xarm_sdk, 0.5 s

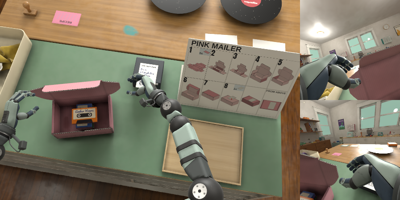R 667 -191 168, 14 82 -55, 99 -9 11, 35, tips 13 16 105, 17 63 105, 3 63 105, -10 64 102. L 581 134 216, 63 -52 -57, -75 -21 -63, 36, tips 13 -15 104, 18 -63 105, 3 -63 105, -10 -64 102. Base. Camera 224 -263 1100, 38 0 -92, 1 -100 1
right.set_servo_cartesian([667.0, -190.9, 168.4, 169.2, -55.8, 93.6])
right.set_gripper_position(365)
right.move_thumb(12.9, 16.0, 104.6)
right.move_index(17.4, 63.3, 105.5)
right.move_middle(3.4, 63.2, 105.1)
right.move_ring(-10.4, 63.6, 102.3)
left.set_servo_cartesian([581.0, 134.0, 216.2, -132.2, -31.3, -104.4])
left.set_gripper_position(376)
left.move_thumb(12.6, -14.9, 104.4)
left.move_index(17.8, -63.1, 105.3)
left.move_middle(3.2, -63.3, 105.2)
left.move_ring(-10.1, -63.6, 101.9)
base.move(0.0, 0.0, 0.0)

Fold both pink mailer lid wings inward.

right.set_servo_cartesian([671.3, -193.3, 169.5, 165.7, -54.1, 96.3])
right.set_gripper_position(371)
right.move_thumb(13.0, 15.7, 104.6)
right.move_index(17.3, 63.5, 105.5)
right.move_middle(3.4, 62.6, 105.3)
right.move_ring(-10.4, 63.4, 102.3)
left.set_servo_cartesian([599.7, 182.5, 195.1, -147.5, -44.7, -97.2])
left.set_gripper_position(374)
left.move_thumb(12.1, -15.0, 104.2)
left.move_index(17.7, -63.0, 105.3)
left.move_middle(3.2, -63.0, 105.6)
left.move_ring(-10.1, -63.4, 101.9)
